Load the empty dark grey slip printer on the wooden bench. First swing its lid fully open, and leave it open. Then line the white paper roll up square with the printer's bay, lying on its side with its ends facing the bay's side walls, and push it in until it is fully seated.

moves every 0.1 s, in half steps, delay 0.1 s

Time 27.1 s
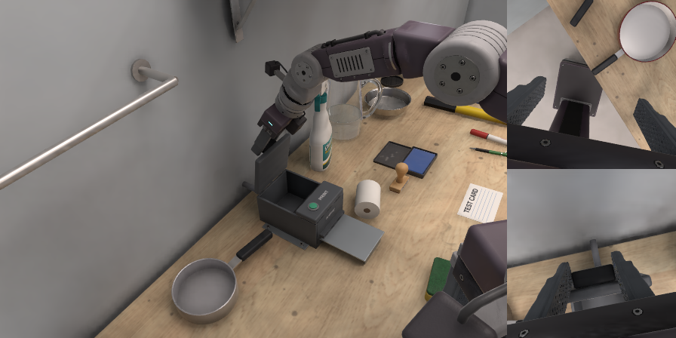C540 R492636436459585534564500577050e565563371 L533583275500600500490500600110e589527248

R499496501501500501500
R497496503
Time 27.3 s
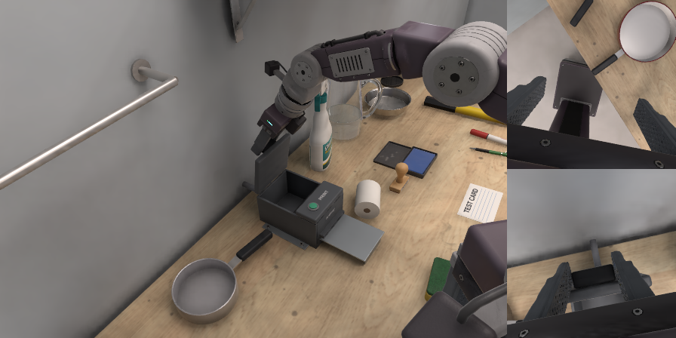C540 R491636436459585534564500577050e565563371 L533583275500600500490500600110e589527248

R496496504
R496496504
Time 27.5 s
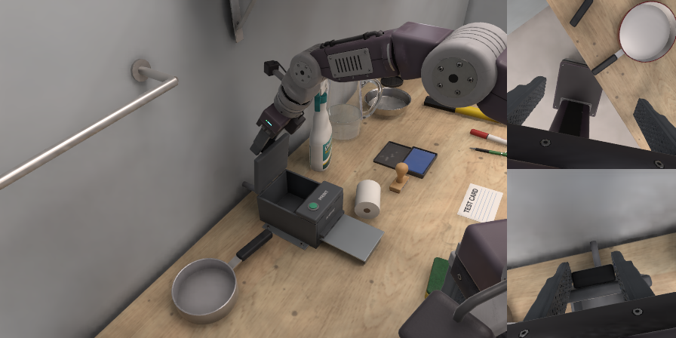C540 R491636437459584534564500577050e565564371 L533583275500600500490500600110e589527248

R497496503503500503500
R496496504
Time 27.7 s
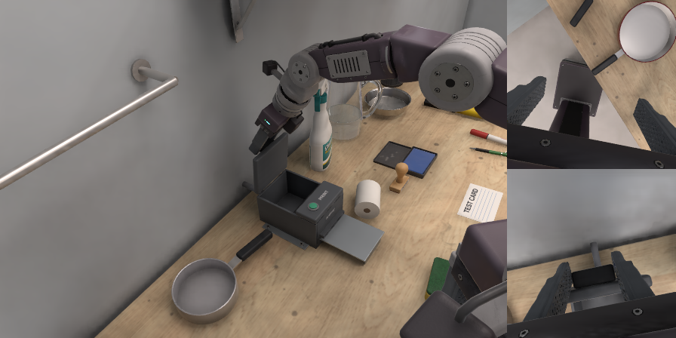C540 R490636437458584535564500577050e565565371 L533583275500600500490500600110e589527248

R496496504
R496496504503500503500
